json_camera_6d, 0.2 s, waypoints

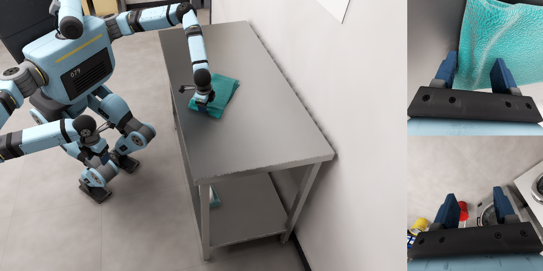R -405 85 1174, 1 68 73, 92 27 -27, 56. L 7 -144 1427, 7 55 83, 36 -79 50, 57. Camera 1887, -1 -68 -73
{"right": {"position": [-0.405, 0.085, 1.174], "rotation": [0.381, -0.680, 0.627, 0.925, 0.270, -0.269], "gripper": 0.056}, "left": {"position": [0.007, -0.144, 1.427], "rotation": [-0.932, -0.261, 0.253, 0.357, -0.791, 0.497], "gripper": 0.057}}

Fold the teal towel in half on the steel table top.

{"right": {"position": [-0.405, 0.084, 1.174], "rotation": [0.374, -0.691, 0.619, 0.927, 0.266, -0.263], "gripper": 0.056}, "left": {"position": [0.003, -0.137, 1.416], "rotation": [-0.932, -0.260, 0.253, 0.356, -0.788, 0.501], "gripper": 0.088}}
